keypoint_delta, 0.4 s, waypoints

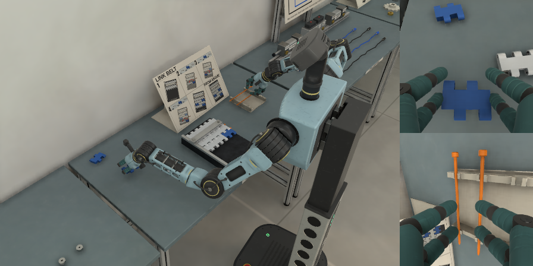R 280 1245 1735, -42 82 39, 59 57 -56, 20, tips 19 -18 131, 19 18 131, -19 18 131, -19 -18 131. L -316 1262 1195, -48 77 43, 67 0 74, 44, tips 19 30 131, 19 -30 131, -19 -36 132, -19 37 132. Base. Camera 1327, 0 67 74, 100 0 0

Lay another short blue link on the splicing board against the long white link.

R500500500502503498497498503t500500500i500500500m500500500r500501500 L567474517503501503497501497t500500500i500500500m500530492r500471492 B500500500
